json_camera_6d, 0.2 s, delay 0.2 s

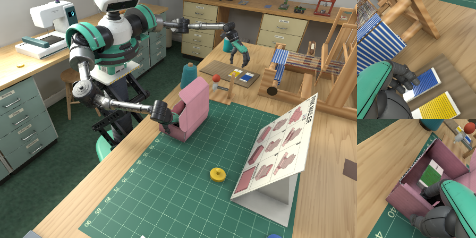R -43 58 1033, -3 77 64, 44 -57 70, 3, tips 16 50 123, 23 68 125, 4 67 125, -13 65 121, -28 88 110. L 363 -341 1436, -5 81 59, -80 -39 46, 60, tips 15 -9 125, 21 -84 126, 4 -84 125, -13 -84 121, -27 -87 109. Base. Camera 1615, 3 -77 -64
{"right": {"position": [-0.043, 0.058, 1.033], "rotation": [-0.900, -0.300, 0.317, 0.435, -0.569, 0.698], "gripper": 0.003, "thumb": [0.016, 0.050, 0.123], "index": [0.023, 0.068, 0.125], "middle": [0.004, 0.067, 0.125], "ring": [-0.013, 0.065, 0.121], "little": [-0.028, 0.088, 0.110]}, "left": {"position": [0.363, -0.341, 1.436], "rotation": [-0.603, 0.444, -0.663, -0.796, -0.389, 0.464], "gripper": 0.060, "thumb": [0.015, -0.009, 0.125], "index": [0.021, -0.084, 0.126], "middle": [0.004, -0.084, 0.125], "ring": [-0.013, -0.084, 0.121], "little": [-0.027, -0.087, 0.109]}, "base": [0.000, 0.000, 0.000]}

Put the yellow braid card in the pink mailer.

{"right": {"position": [-0.043, 0.058, 1.033], "rotation": [-0.901, -0.300, 0.315, 0.434, -0.568, 0.699], "gripper": 0.000, "thumb": [0.016, 0.084, 0.100], "index": [0.020, 0.044, 0.116], "middle": [0.004, 0.060, 0.122], "ring": [-0.012, 0.060, 0.120], "little": [-0.028, 0.088, 0.110]}, "left": {"position": [0.365, -0.298, 1.478], "rotation": [-0.602, 0.446, -0.662, -0.796, -0.393, 0.460], "gripper": 0.061, "thumb": [0.015, -0.008, 0.125], "index": [0.021, -0.085, 0.125], "middle": [0.004, -0.084, 0.125], "ring": [-0.013, -0.085, 0.121], "little": [-0.027, -0.087, 0.109]}, "base": [0.000, 0.000, 0.000]}
